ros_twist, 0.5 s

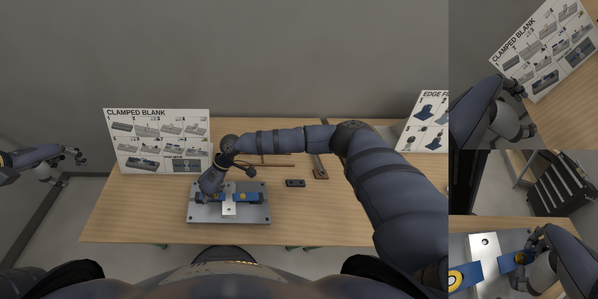R 350 34 82, -2 -1 -100, -71 70 1, 17, tips 17 24 107, 17 70 108, 7 43 74, -10 40 66, -21 39 59. L 351 431 272, 0 0 -100, -98 18 0, 49, tips 15 -15 124, 24 -78 125, 6 -79 125, -10 -40 66, -21 -39 60. Base. Camera 124 1 681, 59 -1 -80, -1 -100 0

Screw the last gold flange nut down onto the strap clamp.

right_twist: {linear: {x: 0.002, y: 0.000, z: -0.001}, angular: {x: 0.00, y: 0.01, z: 0.01}}
right_gripper: {position: 0.015}
right_thumb: {thumb_x: 0.000, thumb_y: 0.006, thumb_z: 0.000}
right_index: {index_x: 0.000, index_y: -0.004, index_z: 0.000}
right_middle: {middle_x: 0.000, middle_y: 0.000, middle_z: 0.000}
right_ring: {ring_x: 0.000, ring_y: 0.000, ring_z: 0.000}
right_little: {little_x: 0.000, little_y: 0.000, little_z: 0.000}
left_twist: {linear: {x: 0.000, y: 0.000, z: 0.000}, angular: {x: 0.00, y: 0.00, z: 0.00}}
left_gripper: {position: 0.049}
left_thumb: {thumb_x: 0.000, thumb_y: 0.000, thumb_z: 0.000}
left_index: {index_x: 0.000, index_y: 0.000, index_z: 0.000}
left_middle: {middle_x: 0.000, middle_y: 0.000, middle_z: 0.000}
left_ring: {ring_x: 0.000, ring_y: 0.000, ring_z: 0.000}
left_little: {little_x: 0.000, little_y: 0.000, little_z: 0.000}
cmd_vel: {linear: {x: 0.000, y: 0.000}, angular: {z: 0.000}}
